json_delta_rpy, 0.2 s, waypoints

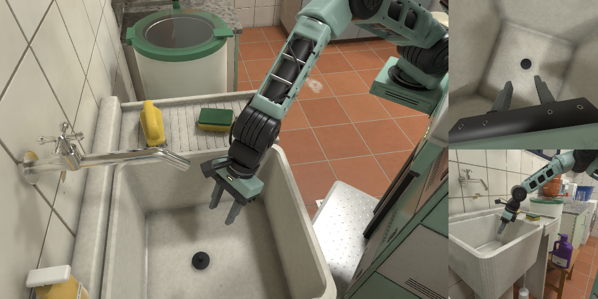R 440 553 189, 9 41 -91, 98 -20 0, 45. Camera 213 849 810, 40 -54 -74, -81 -59 -1

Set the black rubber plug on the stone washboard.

{"arm": {"position": {"x": 8.7, "y": 17.2, "z": -37.3}, "rotation": {"roll": 1.1, "pitch": -0.1, "yaw": 1.7}}}
